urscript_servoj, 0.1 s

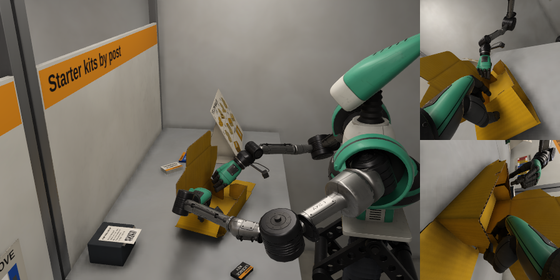R joints 29 42 -38 110 43 -49 -45, 536 -130 40, 60 -16 -78, 25 97 0, 0, tips 17 35 106, 19 50 108, 6 45 62, -10 43 56, -22 42 51. L joints 68 47 -74 78 134 -61 -88, 514 105 85, 7 -40 -91, 10 91 -40, 25, tips 15 -19 125, 14 -75 126, 6 -43 74, -10 -40 66, -21 -39 59. Torso joints 297. Base. Camera 190 1163 809, 26 -89 -38, -96 -28 0
servoj([0.5087, 0.7417, -0.6713, 1.9156, 0.7431, -0.8633, -0.7851]) # right
rq_move(255) # right
set_thumb([0.017, 0.035, 0.106]) # right
set_index([0.019, 0.050, 0.108]) # right
set_middle([0.006, 0.045, 0.062]) # right
set_ring([-0.010, 0.043, 0.056]) # right
set_little([-0.022, 0.042, 0.051]) # right
servoj([1.1892, 0.8197, -1.2897, 1.3672, 2.3342, -1.0705, -1.5319]) # left
rq_move(188) # left
set_thumb([0.015, -0.019, 0.125]) # left
set_index([0.014, -0.075, 0.126]) # left
set_middle([0.006, -0.043, 0.074]) # left
set_ring([-0.010, -0.040, 0.066]) # left
set_little([-0.021, -0.039, 0.059]) # left
set_torso([0.297])
set_base([0.000, 0.000, 0.0000])

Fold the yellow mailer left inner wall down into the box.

servoj([0.5109, 0.7371, -0.6781, 1.9008, 0.7528, -0.8568, -0.7977]) # right
set_thumb([0.020, 0.055, 0.094]) # right
set_index([0.024, 0.035, 0.095]) # right
set_ring([-0.011, 0.042, 0.056]) # right
set_little([-0.021, 0.041, 0.051]) # right
servoj([1.2895, 0.8044, -1.4057, 1.4557, 2.1063, -0.9938, -1.3237]) # left
rq_move(221) # left
set_index([0.015, -0.068, 0.125]) # left
set_middle([0.006, -0.043, 0.075]) # left
set_base([0.000, 0.000, 0.0004])
